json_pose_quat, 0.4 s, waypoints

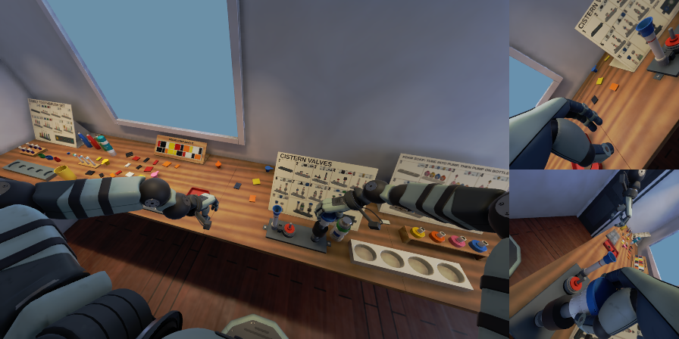R 519 -141 182, 0 1 -100, -4 100 1, 28, tips 13 18 104, 19 59 105, 3 58 105, -11 56 102. L 420 274 193, 0 1 -100, -100 8 0, 28, tips 13 -19 105, 20 -59 105, 5 -60 105, -8 -34 55. Base. Head 16 44. Camera 135 22 753, 69 20 -70, 28 -96 0
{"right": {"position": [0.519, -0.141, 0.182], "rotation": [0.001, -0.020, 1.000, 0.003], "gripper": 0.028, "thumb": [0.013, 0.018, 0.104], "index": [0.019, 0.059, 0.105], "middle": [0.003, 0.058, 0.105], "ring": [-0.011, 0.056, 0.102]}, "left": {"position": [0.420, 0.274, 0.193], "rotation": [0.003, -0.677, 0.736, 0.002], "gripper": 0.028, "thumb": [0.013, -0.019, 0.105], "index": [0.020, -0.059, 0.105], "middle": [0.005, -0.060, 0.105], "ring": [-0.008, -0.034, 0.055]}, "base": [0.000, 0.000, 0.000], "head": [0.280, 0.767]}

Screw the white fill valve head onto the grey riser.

{"right": {"position": [0.519, -0.140, 0.183], "rotation": [-0.001, 0.427, 0.904, -0.001], "gripper": 0.015, "thumb": [0.013, 0.023, 0.103], "index": [0.017, 0.053, 0.103], "middle": [0.004, 0.056, 0.104]}, "left": {"position": [0.419, 0.274, 0.193], "rotation": [0.002, -0.677, 0.736, 0.002], "thumb": [0.012, -0.019, 0.105]}}
